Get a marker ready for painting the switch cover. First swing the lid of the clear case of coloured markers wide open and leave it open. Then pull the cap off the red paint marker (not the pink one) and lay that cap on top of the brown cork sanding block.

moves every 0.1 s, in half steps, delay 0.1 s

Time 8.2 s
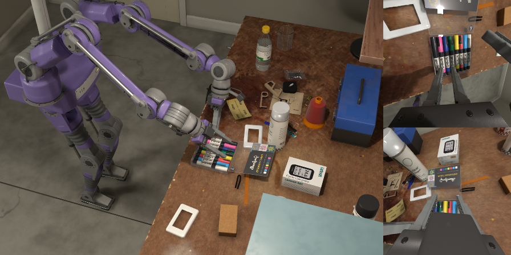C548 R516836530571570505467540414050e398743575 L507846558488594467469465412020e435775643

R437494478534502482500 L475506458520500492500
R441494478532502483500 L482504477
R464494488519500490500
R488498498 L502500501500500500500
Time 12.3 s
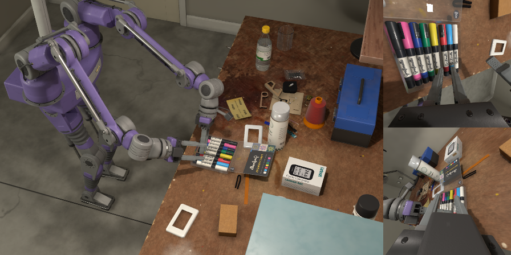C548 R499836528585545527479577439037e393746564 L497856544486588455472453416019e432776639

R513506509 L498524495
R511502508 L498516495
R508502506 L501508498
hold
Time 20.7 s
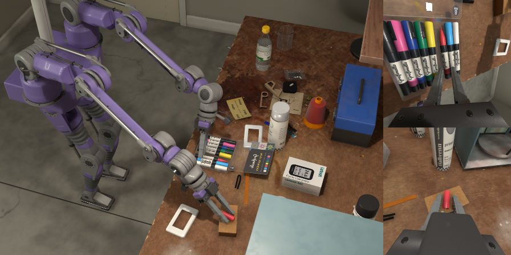C548 R519854471560569460444500417027e406778558 L496860542485588456472453416019e432779638

R487470507 L505472516
R476462515 L507460522
R467454521 L507448526
R459446526 L508436531
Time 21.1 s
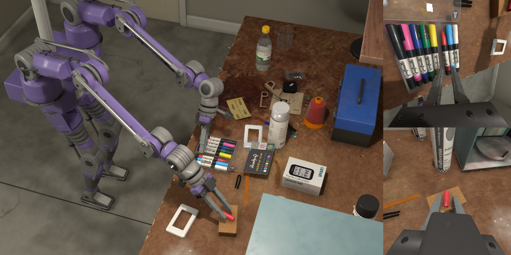C548 R515847473560569460444500417027e403765561 L497853546485588456472453416019e432771641

R459444526 L510434532
R463452524 L509442530
R476468517 L506462519
R490486506 L503484508
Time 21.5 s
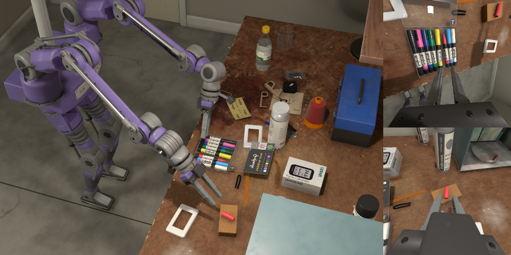C548 R507837478560569460444500417027e399753564 L499841552485588456472453416019e431763645

hold
hold
R500500500
hold
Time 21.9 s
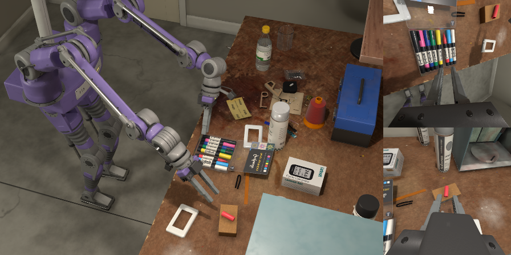C548 R506835479560569460444500417027e398751565 L500839553485588456472453416019e431762646

hold
hold
hold
hold
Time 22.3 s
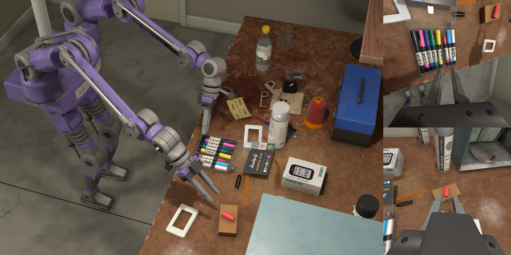C548 R506835479560569460444500417027e398751565 L500839553485588456472453416019e431762646

hold
hold
hold
hold
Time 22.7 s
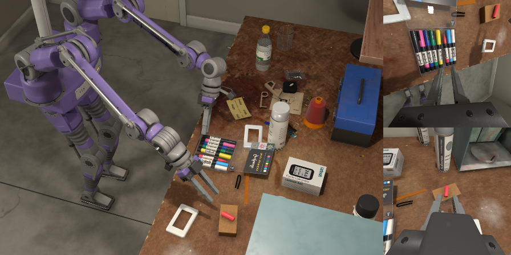C548 R506835479560569460444500417027e398751565 L500839553485588456472453416019e431762646

done
